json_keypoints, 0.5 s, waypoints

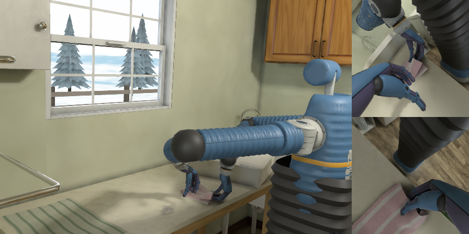R 453 177 30, 71 0 -71, -71 0 -71, 2, tips 15 33 144, 24 50 143, 7 50 144, -11 42 138. L 492 340 68, -1 0 -100, 0 100 0, 55, tips 15 -6 144, 23 -77 142, 6 -77 142, -11 -77 137. Camera -522 1585 703, 66 -73 -16, -73 -68 5
{"right": {"points": [367.8, 177.4, 114.5, 460.4, 177.4, 37.4, 445.0, 177.4, 22.0], "thumb": [15.3, 32.8, 143.8], "index": [23.7, 49.7, 143.2], "middle": [6.6, 49.5, 143.8], "ring": [-10.9, 41.9, 137.9]}, "left": {"points": [492.7, 339.7, 188.1, 491.7, 377.2, 68.0, 491.8, 302.0, 68.1], "thumb": [15.1, -6.4, 143.8], "index": [23.0, -76.5, 142.3], "middle": [5.8, -76.6, 142.4], "ring": [-10.8, -77.4, 137.0]}}

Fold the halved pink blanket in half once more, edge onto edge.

{"right": {"points": [368.4, 177.6, 114.1, 460.4, 177.7, 36.4, 446.2, 177.7, 22.2], "thumb": [15.3, 44.0, 142.9], "index": [22.1, 43.5, 140.4], "middle": [6.1, 43.9, 141.0], "ring": [-10.9, 41.6, 137.8]}, "left": {"points": [527.4, 286.9, 187.8, 527.6, 343.9, 67.9, 527.9, 230.3, 67.7], "thumb": [15.0, 14.3, 143.1], "index": [23.0, -97.6, 142.4], "middle": [5.8, -97.5, 142.4], "ring": [-10.8, -98.5, 137.1]}}
